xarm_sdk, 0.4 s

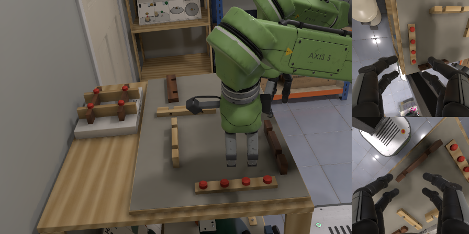R 381 15 138, -1 -1 -100, 66 75 -1, 60, tips 18 -43 147, 18 34 147, -18 34 147, -18 -34 147. L 492 237 189, -4 -31 -95, -10 -94 31, 61, tips 18 43 147, 18 -34 147, -18 -34 147, -18 34 147. Base. Camera 575 781 606, 5 -85 -53, -99 1 -11
right.set_servo_cartesian([381.4, 15.4, 138.2, -179.5, -0.1, 138.6])
right.set_gripper_position(406)
right.move_thumb(18.4, -42.8, 146.7)
right.move_index(18.4, 33.5, 146.9)
right.move_middle(-18.4, 33.5, 146.9)
right.move_ring(-18.4, -33.5, 146.9)
left.set_servo_cartesian([492.2, 236.8, 188.5, 161.9, 0.1, -6.1])
left.set_gripper_position(408)
left.move_thumb(18.4, 42.8, 147.0)
left.move_index(18.4, -33.8, 146.9)
left.move_middle(-18.4, -33.8, 146.9)
left.move_ring(-18.4, 34.2, 147.0)
base.move(0.0, 0.0, 0.0)

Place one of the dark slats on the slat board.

right.set_servo_cartesian([379.6, 26.8, 117.2, -179.8, 0.0, 121.3])
right.set_gripper_position(268)
right.move_thumb(18.4, -29.9, 146.7)
right.move_index(18.4, 22.6, 145.4)
right.move_middle(-18.4, 22.5, 145.4)
right.move_ring(-18.4, -22.5, 145.4)
left.set_servo_cartesian([497.5, 210.9, 188.7, 159.1, 0.0, -6.9])
left.set_gripper_position(296)
left.move_thumb(18.4, 33.2, 146.0)
left.move_index(18.4, -21.8, 145.0)
left.move_middle(-18.4, -21.8, 145.0)
left.move_ring(-18.4, 22.0, 145.0)
base.move(0.1, 0.2, 0.0)
